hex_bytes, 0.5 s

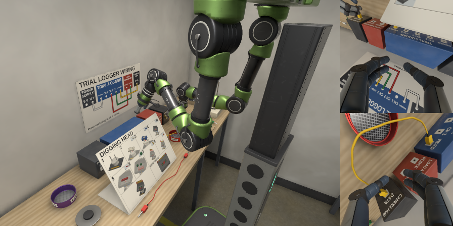R 33 657 1173, -57 82 -2, -76 -53 -39, 31, tips 0 -25 145, 12 23 146, -12 23 146. L -143 481 944, -27 80 54, -48 38 -79, 30, tips 0 24 145, 12 -23 147, -12 -23 147. Base. Camera 766, 2 47 88, 100 -4 0

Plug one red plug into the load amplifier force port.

9518A98386CE670C6AC15800800800800800800800800800648C4F4F573260967CC34800800800800800800800800800800800800
